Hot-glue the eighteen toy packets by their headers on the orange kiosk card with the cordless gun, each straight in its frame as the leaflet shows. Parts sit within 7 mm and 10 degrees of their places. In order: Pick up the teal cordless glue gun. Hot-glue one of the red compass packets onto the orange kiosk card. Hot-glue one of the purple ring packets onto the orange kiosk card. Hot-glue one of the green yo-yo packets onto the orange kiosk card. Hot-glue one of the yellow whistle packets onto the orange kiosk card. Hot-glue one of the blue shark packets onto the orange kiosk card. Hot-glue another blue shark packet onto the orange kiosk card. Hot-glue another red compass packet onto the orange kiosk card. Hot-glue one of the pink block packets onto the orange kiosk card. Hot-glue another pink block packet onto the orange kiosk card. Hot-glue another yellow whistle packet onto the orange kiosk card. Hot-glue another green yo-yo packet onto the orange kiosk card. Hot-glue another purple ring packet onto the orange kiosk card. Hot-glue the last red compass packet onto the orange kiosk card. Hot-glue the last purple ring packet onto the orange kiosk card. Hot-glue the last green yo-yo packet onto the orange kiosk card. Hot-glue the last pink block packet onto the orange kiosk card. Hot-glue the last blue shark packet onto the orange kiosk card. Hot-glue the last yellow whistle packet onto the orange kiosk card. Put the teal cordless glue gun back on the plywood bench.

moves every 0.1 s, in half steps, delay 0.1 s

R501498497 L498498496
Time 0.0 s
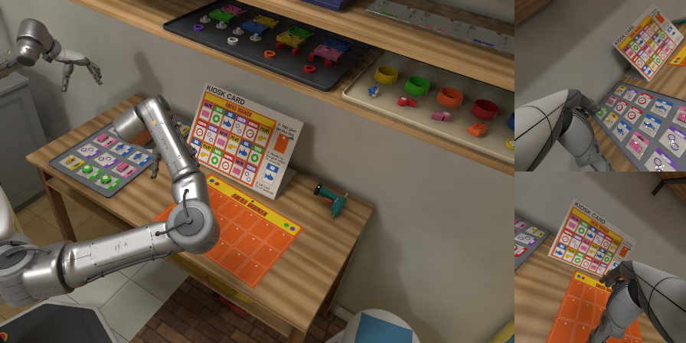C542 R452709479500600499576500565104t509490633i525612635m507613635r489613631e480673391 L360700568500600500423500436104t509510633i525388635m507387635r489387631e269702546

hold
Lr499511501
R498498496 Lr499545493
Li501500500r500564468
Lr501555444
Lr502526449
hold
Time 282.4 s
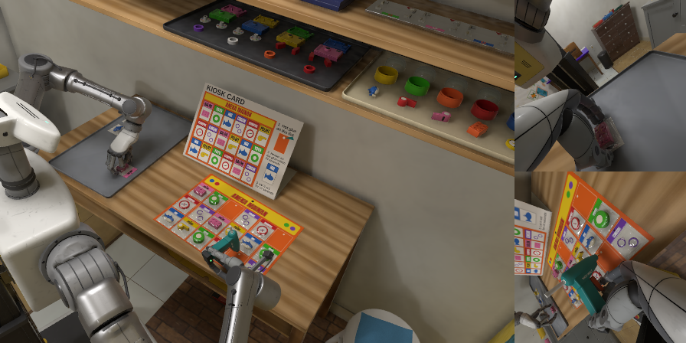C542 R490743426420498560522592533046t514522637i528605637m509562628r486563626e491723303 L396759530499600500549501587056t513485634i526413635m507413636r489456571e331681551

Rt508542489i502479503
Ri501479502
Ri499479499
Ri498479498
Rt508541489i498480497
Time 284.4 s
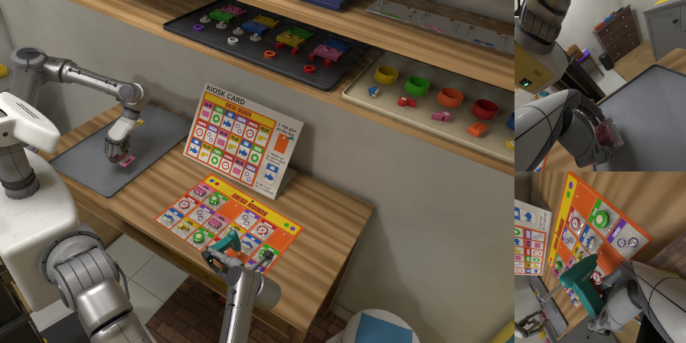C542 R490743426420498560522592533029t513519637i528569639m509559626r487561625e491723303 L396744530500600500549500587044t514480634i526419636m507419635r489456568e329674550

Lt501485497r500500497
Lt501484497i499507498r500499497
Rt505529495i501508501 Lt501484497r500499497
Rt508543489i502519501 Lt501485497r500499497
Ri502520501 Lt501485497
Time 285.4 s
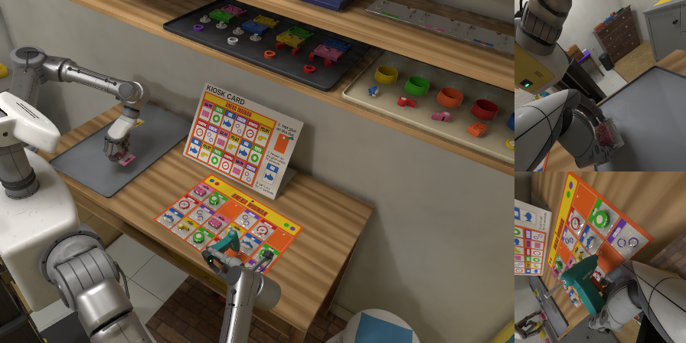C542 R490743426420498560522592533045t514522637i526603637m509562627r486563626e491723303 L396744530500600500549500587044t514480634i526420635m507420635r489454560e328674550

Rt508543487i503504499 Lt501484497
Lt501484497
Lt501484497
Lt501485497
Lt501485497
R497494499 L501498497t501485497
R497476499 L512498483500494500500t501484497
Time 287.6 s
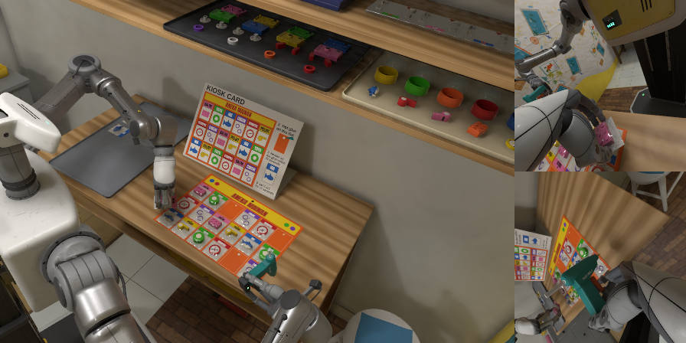C542 R516733400420498560522592533046t514522637i529607637m509562627r486563626e488713296 L446744475499600500477500597044t514480634i526420635m507420635r489453560e374678551

L591498427500464496500t501484497
L590496430500464496500t501485497
L592496429498464496500t501485497
L595498430500464496500t501485498
L596500429500464496500t501485498
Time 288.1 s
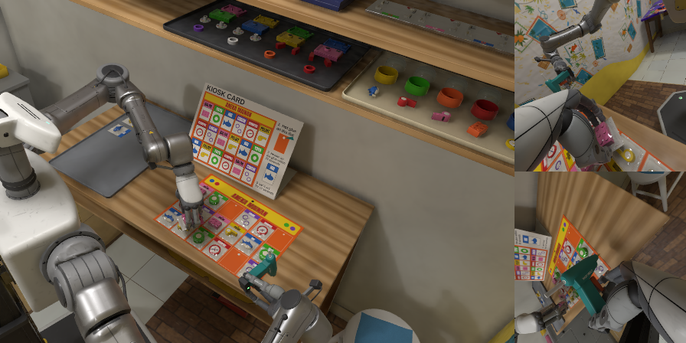C542 R516734400420498560522592533046t514522637i529607637m509562627r486563626e489713296 L469744456499600500449499586044t514480634i526420635m507420635r489453560e398680542

L597500431500464496500t501484498e590524439
Re503508505 L599500434500464496500t501484497e587522432
L596504438500464496500t501484497
L584524444500468496500t501484497
L570544453500474496500t501485497
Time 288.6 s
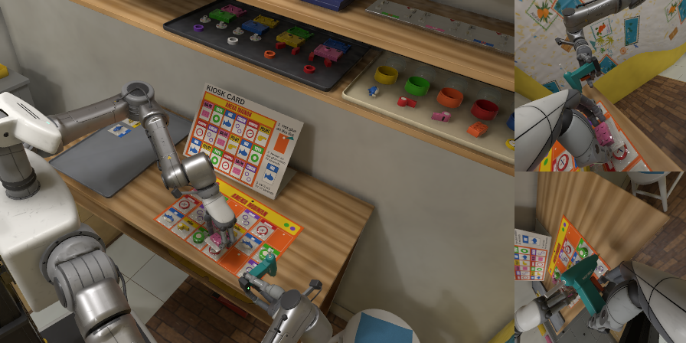C542 R517734400420498560522592533046t514522637i529607637m509562627r486563626e488714296 L494745439499600500425499566044t514480634i526420635m507419636r489453560e420685525

L543558474501484497500t501485497i499507499
L518556491t501485497
L503538501t501485497
Lt501485498
Lt501485498
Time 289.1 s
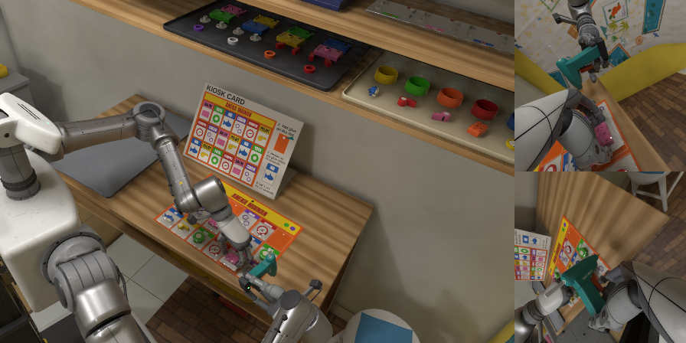C542 R517734400420498560522592533046t514522637i529607637m509562627r486563626e488714296 L504757432499600500418499557044t514480634i526420635m507419636r489453560e428696516

L498498501499498498500t501485498
Lt501484497
Lt501484497
Lt501484497
Lt501485497
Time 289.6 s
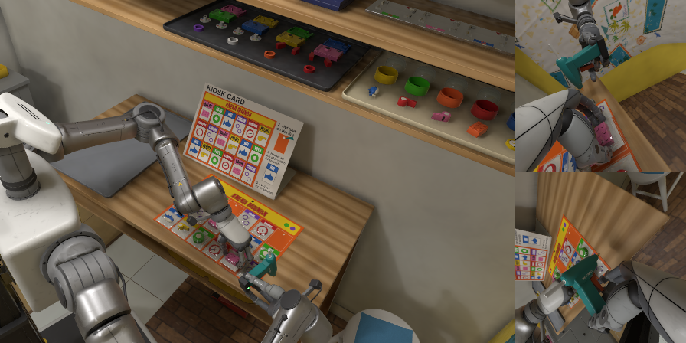C542 R516734400420498560522592533046t514522637i529607637m509562627r486563626e488714296 L504757432500600500417500556044t514480634i526420635m507419636r489453560e427697516

R496496500 L496496502t501485497
Lt501485497
Lt501485497
Lt501485498
Lt501485498
Lt502485498
L496500502t502484497
L496506502500502500500t502484497
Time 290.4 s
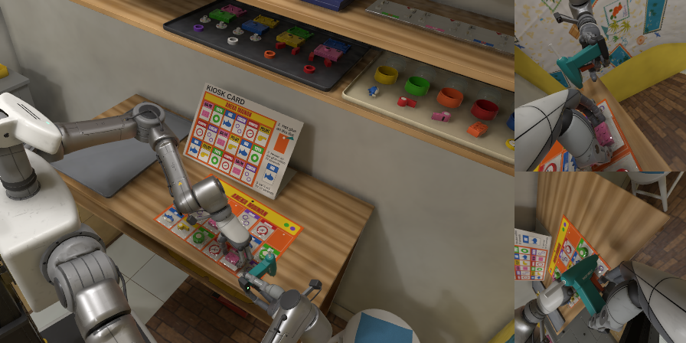C542 R516734400420498560522592533046t514522637i529607637m509562627r486563626e488714296 L504757432500600500417500556044t514480634i526420635m507420636r489453560e427697516

L496510502
L496510502t502485497
L496508502
L496506500
L497504499
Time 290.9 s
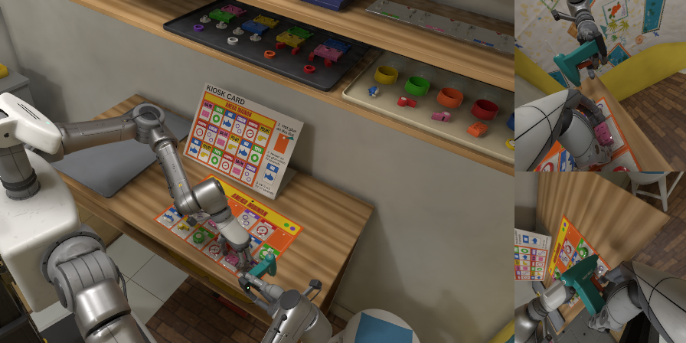C542 R516734400420498560522592533046t514522637i529607637m509562627r486563626e488714296 L504759433500600500418500557044t514480634i526420635m507419636r489453560e427698516

hold
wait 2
L496500502t501488498i499505499m499506498
Lt500496500i500502500m500502500
Lt500501500i500499500m500499500
hold
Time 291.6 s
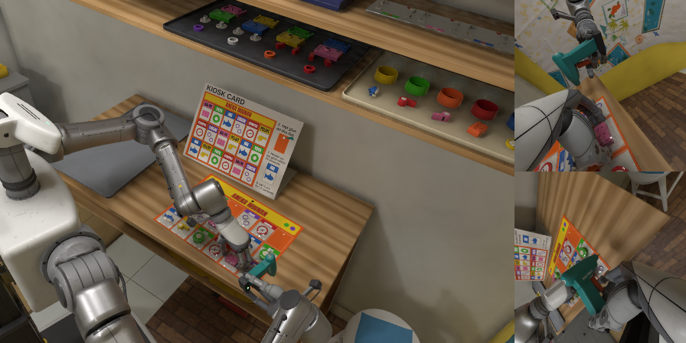C542 R516734400420498560522592533046t514522637i529607637m509562627r486563626e488714296 L504760433500600499418501557046t513481634i526419635m507419636r489453560e427699516

L496498502t500501500i500499500m500499500
L496494500t500501500i500499500m500499500
L496480500t500501500i500499500m500499500
L494460501t500501500i500499500
L490438512m500499500r500501501e496448513
R496496504 L481424525t500499500m500499500r500502505
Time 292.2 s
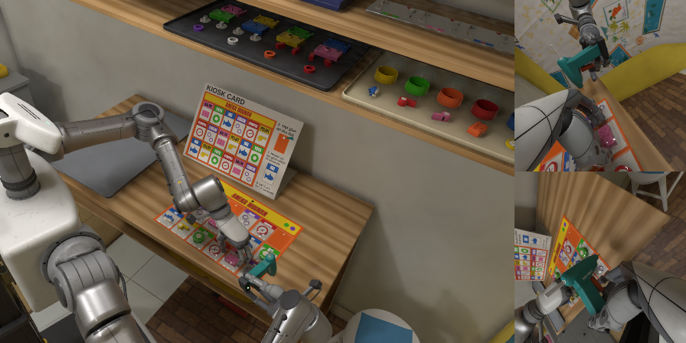C542 R516734400420498560522592533046t514522637i529607637m509562627r486563626e488714296 L503755433500600500418500557050t513483634i526417635m507417636r489453560e427697517

R488496522 L464436554t500499500r500503507
R479496542 L444460580r500503507
R471496566 L434482596r500501506
R465494581 L432496601
R463496586 L432504601501500502500r500500503
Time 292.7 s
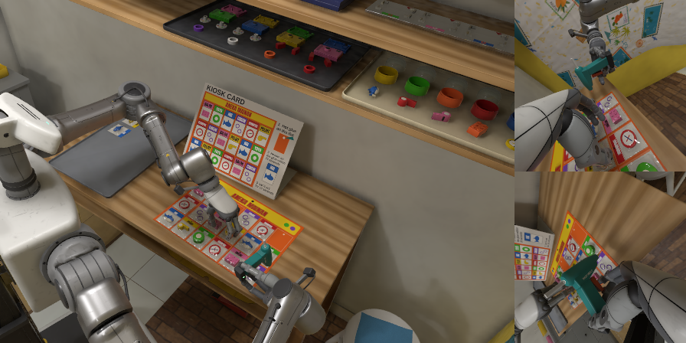C542 R513733410419498559522592533046t514522637i529607637m509562627r486563626e491715299 L493744451501600500418501557050t513482634i526417635m507416636r489457569e415687530

R460498585 L430504600e405486561
R459500588 L429502599e402476554
R459500588 L428500597
R460498590 L428500597501498502500
R460496590 L430498596
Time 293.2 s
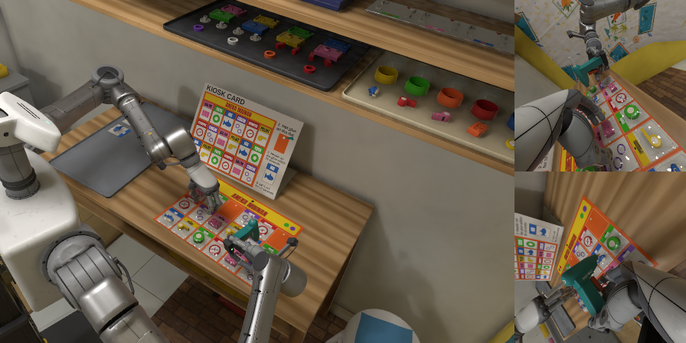C542 R503734432419498559522592533046t514522637i529607637m509562627r486563626e500720310 L476744476501600500418501557049t513482634i526417635m507416636r489457571e390683546

R460496590 L430498596
R459498588 L428498597
R462498589 L425500596
R463498590e523536585 L420500594e395470506
R463496590 L421502596e397468500
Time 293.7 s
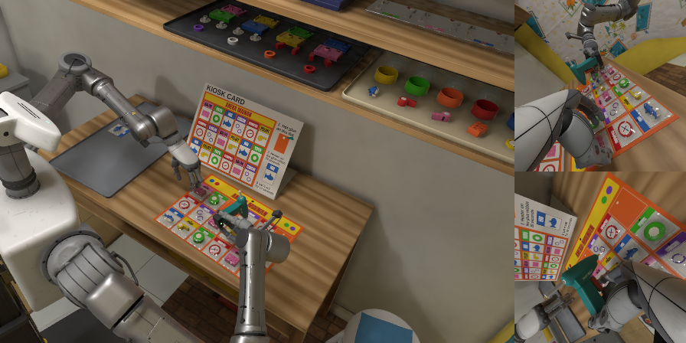C542 R494734455419498559522592533046t514522637i529607637m509562627r486563626e508726328 L458744500501600500417501556049t513482634i526417635m507416636r489457571e362678553

R459496588 L422502598
R459500583 L421500596498498501500
R464508576 L417498593
R475524553 L418498591501498502500
R485534528 L420500590
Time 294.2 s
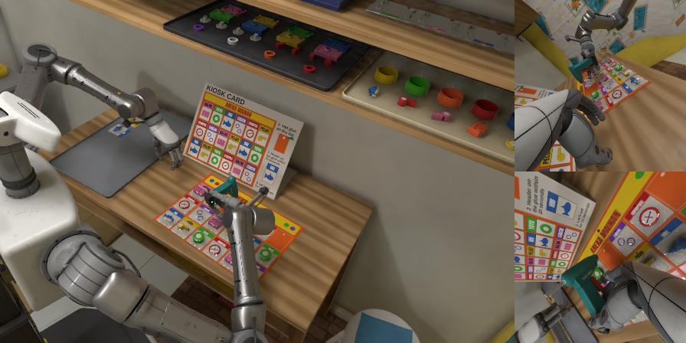C542 R486735477419498559522592533046t514522637i529607637m509562627r486563626e512734349 L439744525501600499417502555049t513482634i526417635m507416636r489457571e336672551

R495528507 L423498588e439486481
L422498586e445486481
L421498587e453490481
L419500588e458498483
L418498586501498502500e462494483
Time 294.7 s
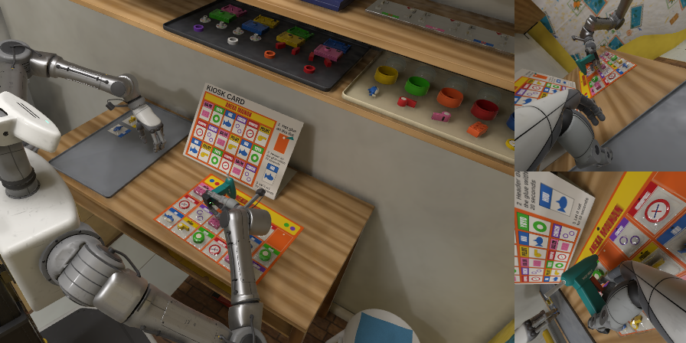C542 R485740479420498560522592533046t514522637i529607637m509562627r486563626e511737352 L419744548501600500416501555049t513482634i526417635m507416636r489457571e319668546

L415498581
R499498498 L414496582
L412496583
L413496584
L414498583
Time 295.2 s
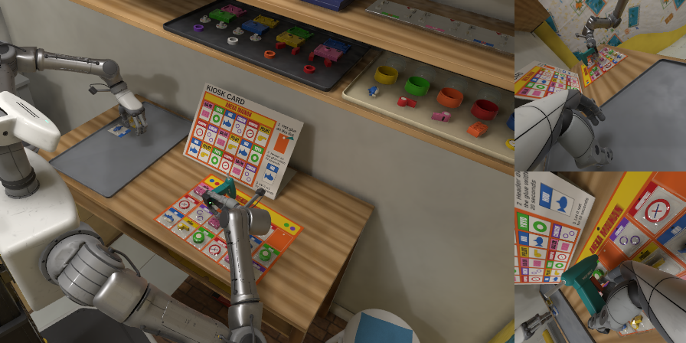C542 R485740479420498560522592533046t514522637i529607637m509562627r486563626e511737352 L398744569501600500416501554049t513482634i526417635m507416636r489457571e309667541

L417502580501498502500
L421508574
L435518557e511510508
L456526538
L478520518
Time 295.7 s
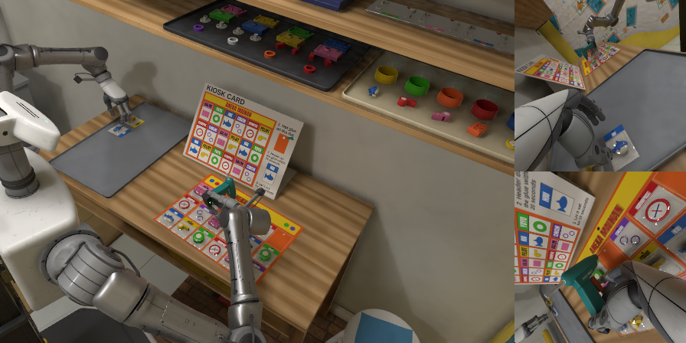C542 R485740479420498560522592533046t514522637i529607637m509562627r486563626e511737352 L379746588501600500416501553049t513482634i526417635m507416636r489457571e307668541

hold
hold
hold
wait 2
R503498496 L503498496
hold
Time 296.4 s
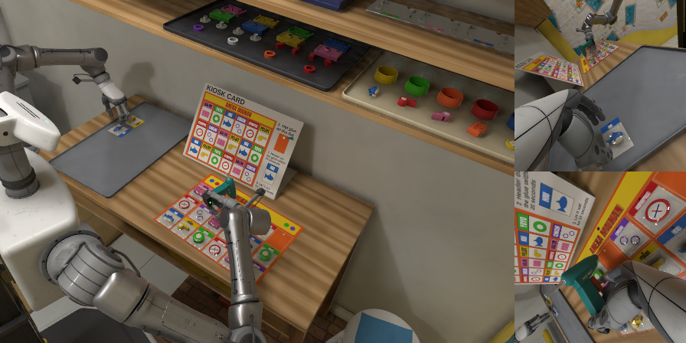C542 R485740479420498560522592533046t514522637i529607637m509562627r486563626e511737352 L378748589500600500416500553049t513482634i526417635m507416636r489457571e308669541

hold
hold
R501506497 L499522494t500502500i499498500m500499500
R501514497 L499548489m500498500
R502518499 L499554489
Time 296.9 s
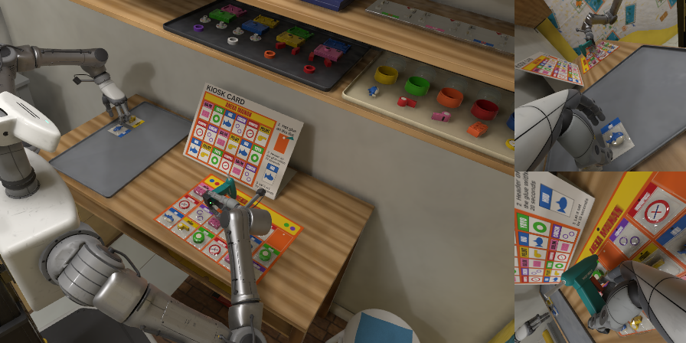C542 R485740479420498560522592533046t514522637i529607637m509562627r486563626e511737352 L378750589500600500415500553050t513482634i526417635m507416636r489457571e308670541

R501512497 L496542493i500499500
R499506498 L497522495500500500500
R498500496 L498506496
hold
L499496498500500500500
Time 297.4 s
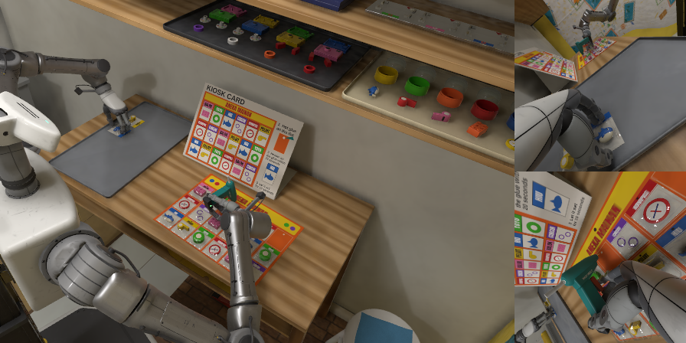C542 R485743479420498560522592533046t514522637i529607637m509562627r486563626e510739352 L377759588500600500416500553053t513484634i525415635m507414636r489457571e309673543

Rt504525495i496508497
Rt507537490i497499500 L501498497
Rt508541489i498480503
Ri503479503
Rt508541490i501479502
Rt508540490i499480499
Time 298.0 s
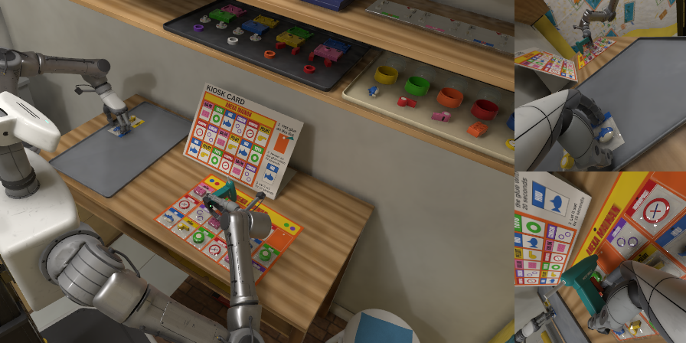C542 R485743479420498560522592533037t514522637i529587640m509562627r487562626e510739352 L378759588500600500416500553053t513484634i525415635m507414636r489457571e309673543

Ri498480498
Ri498480497
Ri497480496
Ri496481495
Rt504520497i497487497
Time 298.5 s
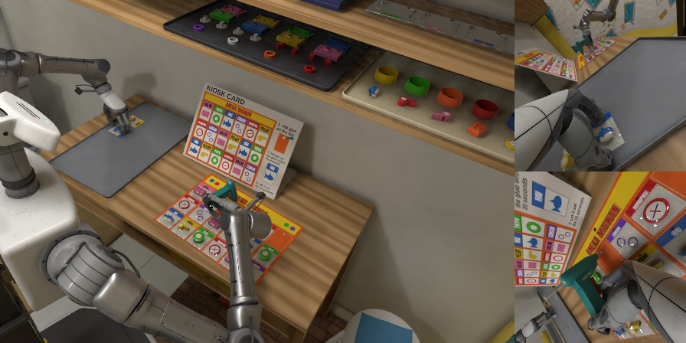C542 R485743479420498560522592533029t513521637i528571639m509561627r487562626e510739352 L378759588500600500416500554053t513484634i525415635m507414636r489457571e309673543

Rt506532492i496482495
Rt508541490i495481494
Ri496481494 Lt500498500i500501500m500502500
Rt508543489i496481493r502488493 Lt501495500i500505500m500506500
Li500508500
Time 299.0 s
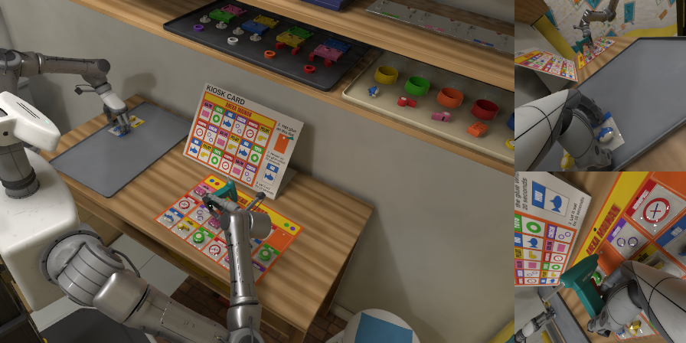C542 R485743479420498560522592533028t513518637i525565637m509559626r487560625e510739352 L378759588500600500416500553052t513483634i525415635m507415636r489457571e309673543

Rt508544489m497490494 Lt501496500i500505500m500506500
L500494496t500501500i500505500m500506500
L500486496t500497500i500501500m500502499
L501472497t501490499i500503500m500503499r500499497
L499452498t501483497i500504499m500504498r500500497
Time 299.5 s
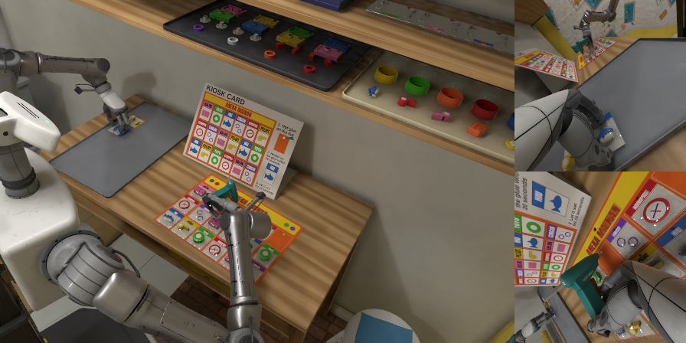C542 R485743479420498560522592533027t513519637i524564637m508559626r488560625e510739352 L378758588500600500416500553044t513482634i525421635m507421636r489457571e309673542

L499438498t501484497r500500497
L498438496t501485497i499508498m499508497r500500497
L498448496t501486498m499509498r500500497
L499468498t501486498r500500497
L501488497t501486498r500500497
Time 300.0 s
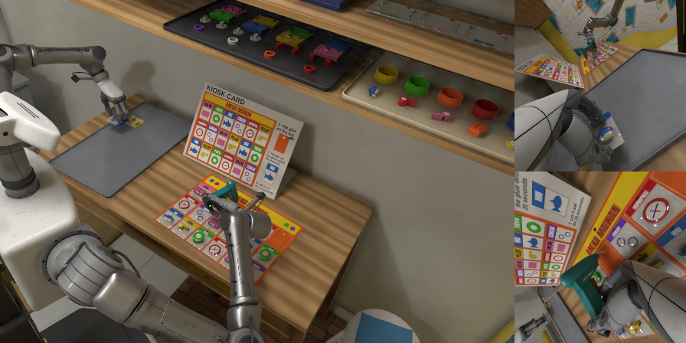C542 R485743479420498560522592533027t513519637i524564637m508559626r488560625e510739352 L377745588500600500416500554041t514479634i525421635m507421635r489456566e306668540

Lt501485497r500499497
Lt501484497r500499497
Rt505530495i500503500 Lt501484497r500499497
Rt508543489i499512501 Lt501485497r500499498
Ri498520502 Lt501485497
